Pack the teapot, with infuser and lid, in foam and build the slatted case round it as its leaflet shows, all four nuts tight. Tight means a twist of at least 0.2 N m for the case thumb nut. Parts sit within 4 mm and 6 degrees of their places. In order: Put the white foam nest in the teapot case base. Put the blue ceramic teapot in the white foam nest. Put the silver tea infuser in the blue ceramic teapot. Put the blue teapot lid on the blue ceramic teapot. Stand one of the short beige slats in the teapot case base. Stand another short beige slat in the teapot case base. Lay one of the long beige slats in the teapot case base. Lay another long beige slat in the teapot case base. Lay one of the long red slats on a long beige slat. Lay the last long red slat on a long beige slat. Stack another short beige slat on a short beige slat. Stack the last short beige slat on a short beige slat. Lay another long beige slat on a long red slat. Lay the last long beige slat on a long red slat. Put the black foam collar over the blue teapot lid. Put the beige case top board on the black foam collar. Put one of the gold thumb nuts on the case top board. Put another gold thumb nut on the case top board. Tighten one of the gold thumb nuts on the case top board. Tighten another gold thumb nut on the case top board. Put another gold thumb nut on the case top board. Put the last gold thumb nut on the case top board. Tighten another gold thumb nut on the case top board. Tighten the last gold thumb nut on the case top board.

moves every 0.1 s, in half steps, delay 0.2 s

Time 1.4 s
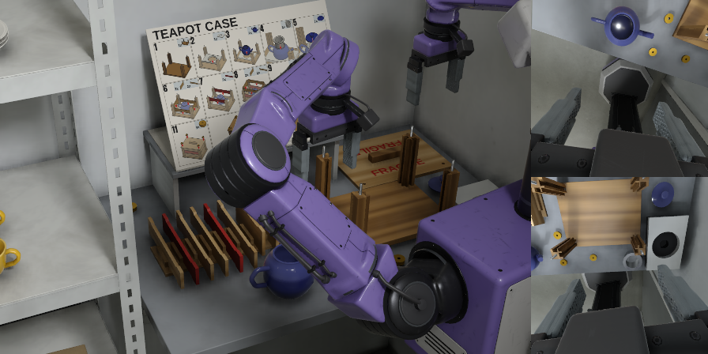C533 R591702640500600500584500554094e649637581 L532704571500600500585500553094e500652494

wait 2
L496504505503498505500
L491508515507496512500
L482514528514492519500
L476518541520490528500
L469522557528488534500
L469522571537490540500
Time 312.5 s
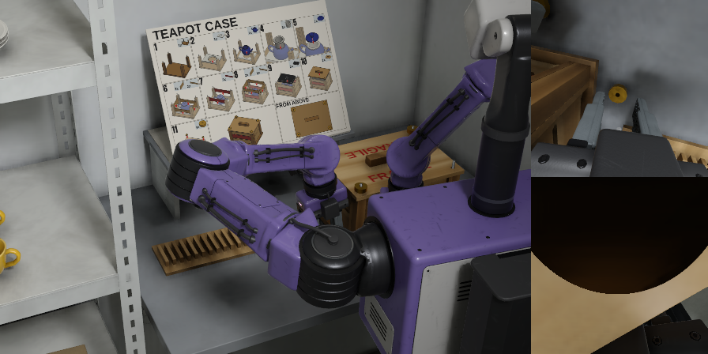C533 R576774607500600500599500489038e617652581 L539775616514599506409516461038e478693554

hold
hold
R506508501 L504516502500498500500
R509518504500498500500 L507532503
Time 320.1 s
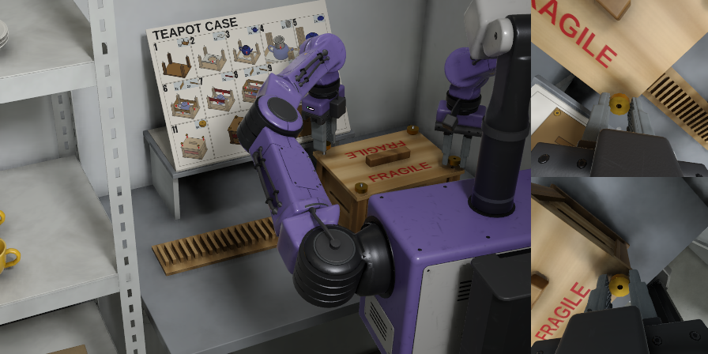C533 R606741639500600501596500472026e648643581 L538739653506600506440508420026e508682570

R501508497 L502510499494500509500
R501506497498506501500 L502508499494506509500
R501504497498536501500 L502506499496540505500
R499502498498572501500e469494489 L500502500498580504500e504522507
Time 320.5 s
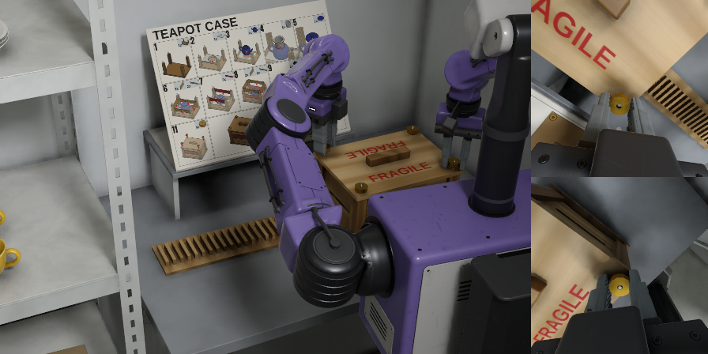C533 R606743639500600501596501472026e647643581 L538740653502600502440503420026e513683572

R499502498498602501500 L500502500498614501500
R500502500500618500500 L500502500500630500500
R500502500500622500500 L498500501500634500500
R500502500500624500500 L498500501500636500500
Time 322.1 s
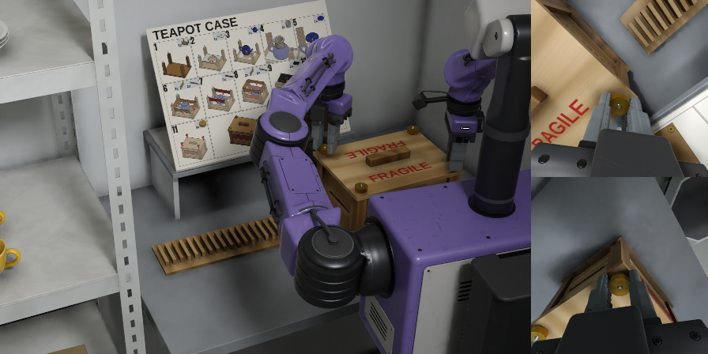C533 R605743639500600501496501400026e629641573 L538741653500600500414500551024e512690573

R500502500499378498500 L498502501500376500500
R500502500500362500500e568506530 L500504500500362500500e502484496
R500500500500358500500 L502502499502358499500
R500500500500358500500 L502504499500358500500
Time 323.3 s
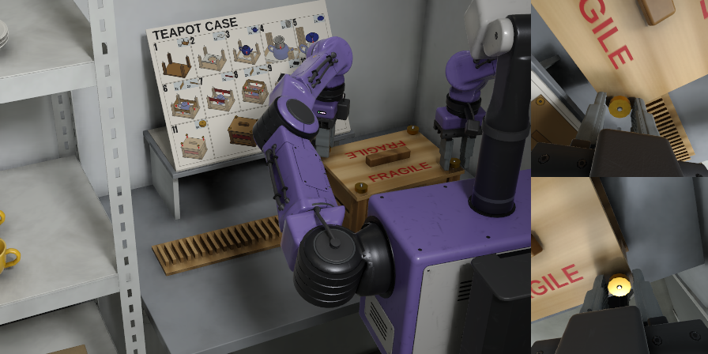C533 R607743639500600500596500528032e655647585 L539742653500600500478500402033e515683572

R500500500500618500500 L500500500500618500500
R500500500500638500500 L500500500500636500500
R500500500500642500500 L500500500500642500500e489524505
R500500500500644500500 L500500500500642500500
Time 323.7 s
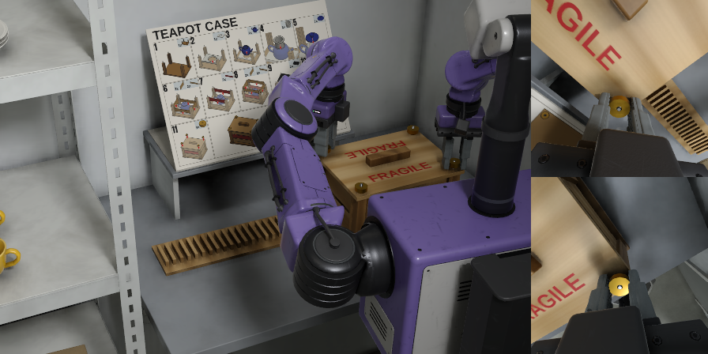C533 R607743639499600500599501490024e652645583 L539742653500600500443500418026e514684573

R500500500500644500500e432486470 L500500500500642500500
R500500500500644500500 L500500500500642500500
R500500500500644500500 L500500500500644500500
R500500500500636500500 L499500498500636500500
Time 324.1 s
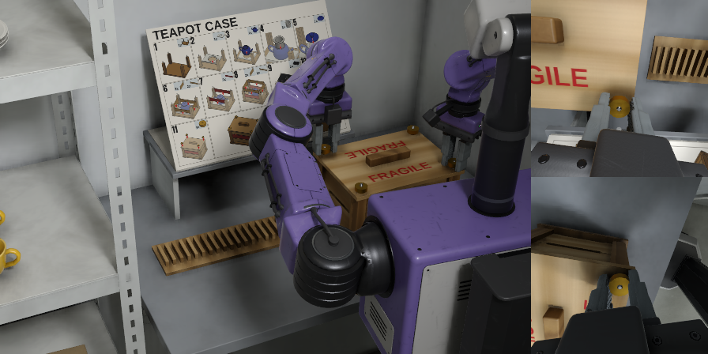C533 R606743638499600500564501423024e641642578 L538742653500600500402500480026e513687573

R500500500500600500500 L499500498500602500500
hold
R500500500500524500500
hold
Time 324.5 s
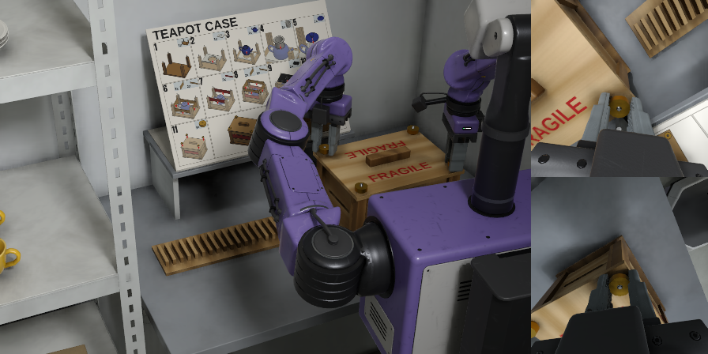C533 R605743639499600500499500400024e629641574 L538742653500600500412500548026e512690573

hold
hold
R502500499502458499515 L499500498500458500515e498502501
R502500499502414499510 L499500498500414500508
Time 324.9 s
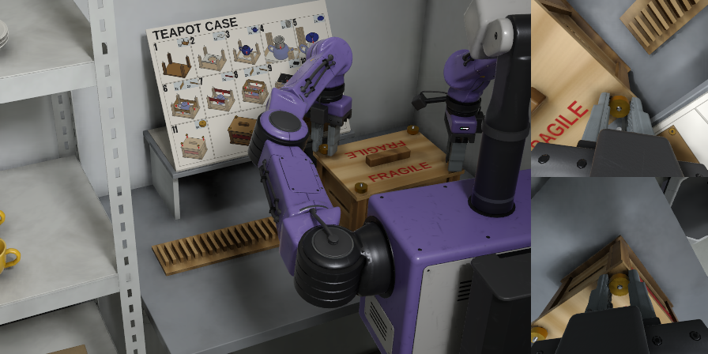C533 R605743639499600500496500400024e629641574 L538742653500600500414500551026e511690573

R500500500500376500500e562500527 L500500500500378500500
R500500500499362498500 L503500501500362500500
R501500502499358498500 L503500501500358500500
R501500502500358500500e574514532 L501500502500358500500
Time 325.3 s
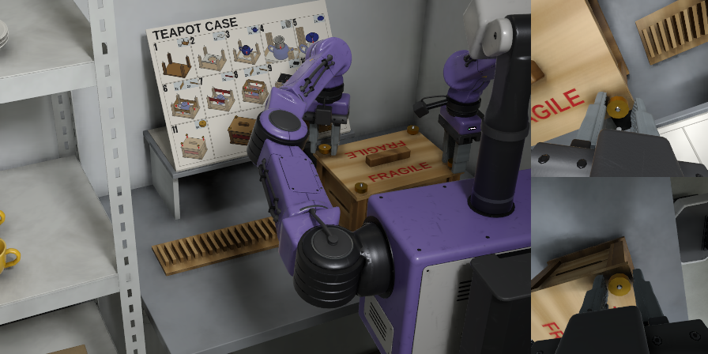C533 R606743638500600500546501411034e636641577 L538742653500600500400500502034e512688573

R500498500500356500500 L500500500500358500500
R500498500500356500500 L497498499500358500500
R500498500500356500500e572526533 L500498500500356500500e509486499
R500498500500364500500 L500498500500364500500
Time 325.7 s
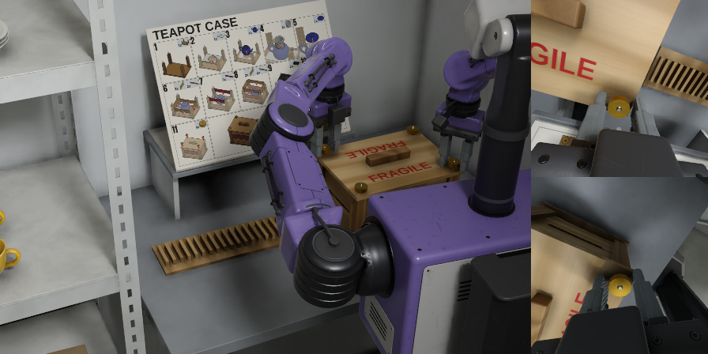C533 R606743639500600500595500469034e647643581 L538742653500600500427500432034e513685573

R500498500500400500500 L500500500500398500500
R500500500500450500466 L498500501500448500466
R500500500500520500500 L499500498500518500500
R500500500500578500500e466484483 L499500498500576500500
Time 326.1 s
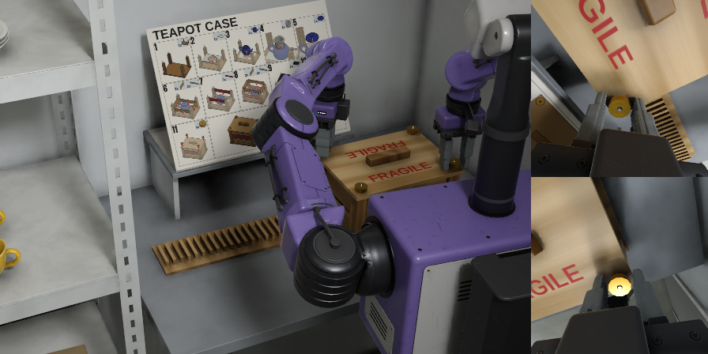C533 R607743639500600500596500528026e655647585 L539742653500600500478500402026e514683573

R500500500500618500500 L497500499500616500500
R500500500500636500500 L497500499500636500500
R500500500500642500500 L498500501500642500500
R500500500500644500500e430482468 L500500500500644500500e490522504
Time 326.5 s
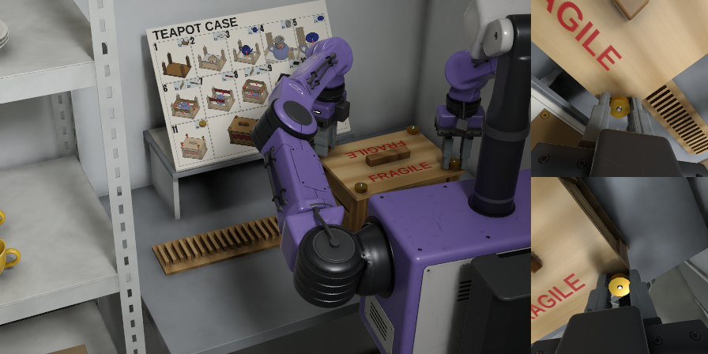C533 R607743639500600500598500480026e649644582 L539742653500600500436500423025e514685573

R500500500502644499500 L498500501500644500500
R500500500502644499500 L498500501500644500500
R500500500502642499500 L498500501500642500500
R500500500500636500500e436498474 L498500501500636500500
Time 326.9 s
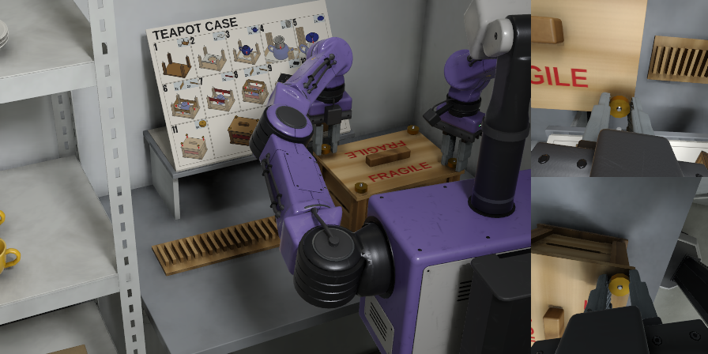C533 R606743639499600500556500417026e638641577 L538742653500600500401500490025e512688573

R500500500500600500500 L498500501500600500500
R500500500500560500500
L498500501500524500500
hold
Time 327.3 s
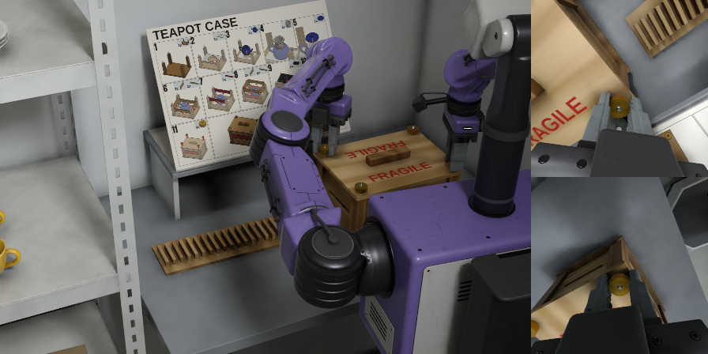C533 R605743639499600500500500400026e630641574 L538742653500600500412500548025e512690574

hold
hold
R500500500500456500515 L498500501500456500515e500500500
R500500500500414500508 L500500500500414500509
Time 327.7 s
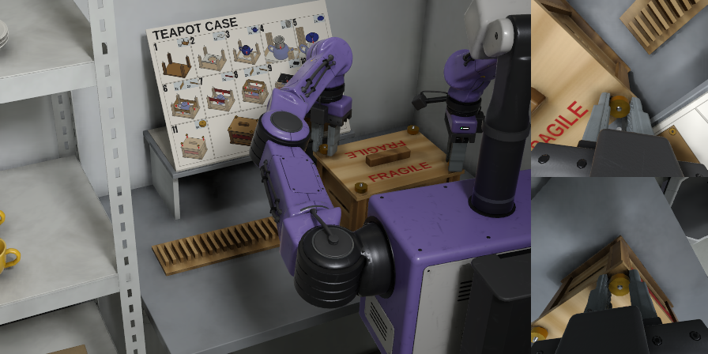C533 R605743639499600500496500400026e629641574 L538742653500600500414500551025e512690574

R500500500500376500500 L502500499500378500500
R500500500500362500500e567506529 L503500498500364500500
R503500501502358499500 L502500499500358500500
R503500501502358499500 L500498500500356500500
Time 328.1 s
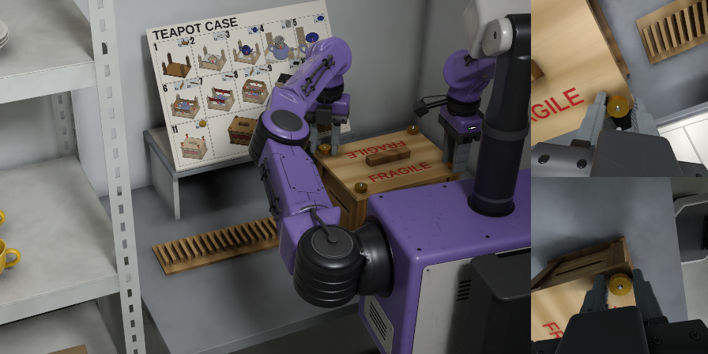C533 R606743639499600500546500411034e636641577 L538742653500600500400500502034e512688573

R500500500502358499500e572516533 L497500499500356500500e506484499
R500500500500358500500 L497498499500358500500
R500500500500356500500 L499500498500358500500
R500500500500364500500 L502498499500364500500
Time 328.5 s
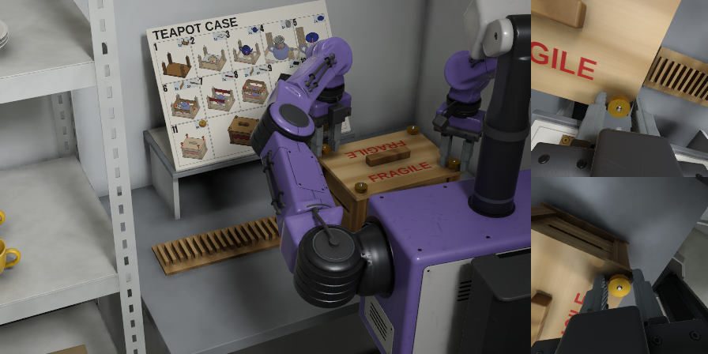C533 R607743639500600500595500468034e647643581 L538742653500600500427500432034e513685573

R500498500500400500500 L502500499500400500500
R500498500500448500466 L499500498500448500466
R500498500500518500500e493498497 L499500498500518500500
R497500499500576500500 L499500498500576500500
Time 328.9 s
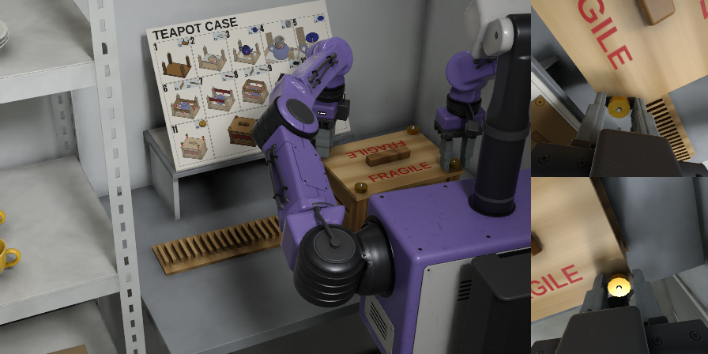C533 R607743639499600500596501528033e655647585 L539742653500600500478500403025e515683572

R500500500500618500500 L499500498500616500500e488520503
R500500500500638500500 L499500498500636500500
R500500500500644500500e432478470 L499500498500642500500
R500500500500644500500 L499500498500644500500
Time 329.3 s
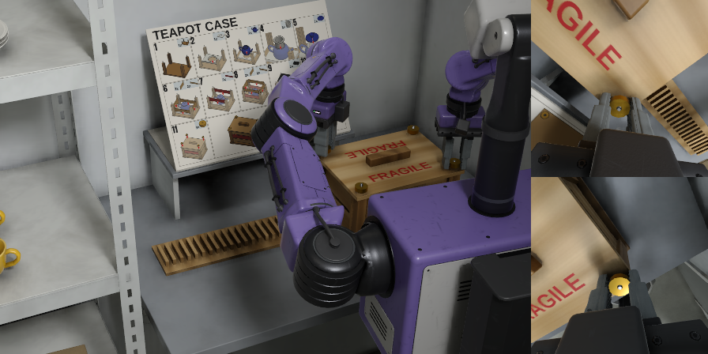C533 R607743639499600500598501481025e649644582 L538742653500600501436500423024e513685573

R500500500500644500500 L499500498500646500500
R500500500499644498500 L499500498500646500500e490526504
R500500500499644498500 L499500498500646500500
R500500500501636497500 L499500498500638500500
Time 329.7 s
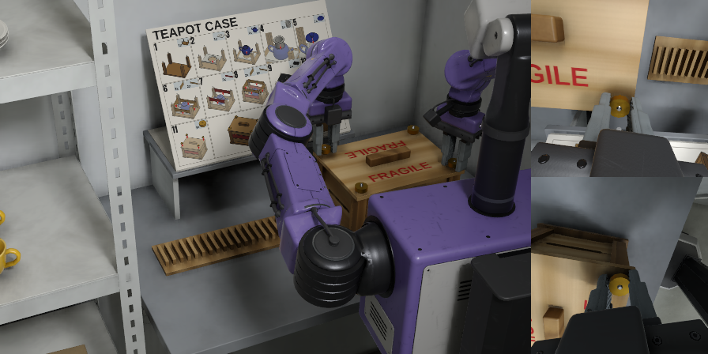C533 R606743639499600500556501417025e638641577 L538742653500600500401500488024e512688573

R500500500502600499500 L499500498500602500500
R500500500502558499500 L499500498500562500500
hold
hold
